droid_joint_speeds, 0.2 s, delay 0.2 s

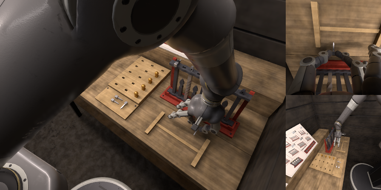R joints 43 50 13 97 -26 41 -111, 541 -308 44, 0 2 -100, 20 98 2, 7, tips 0 -16 175, 30 110 168, 0 15 177, -30 110 168. Torso joints 834. Base. Camera 170 -303 668, 52 33 -79, 47 -88 -6

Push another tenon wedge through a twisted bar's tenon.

[-0.16, -0.48, -0.22, 0.44, 0.38, -0.06, 1.01, 1.00, 0.000, 0.000, 0.000, 0.000, -0.024, 0.009, 0.000, 0.000, 0.000, 0.000, -0.024, 0.009, -0.001, 0.000, 0.000, 0.00]
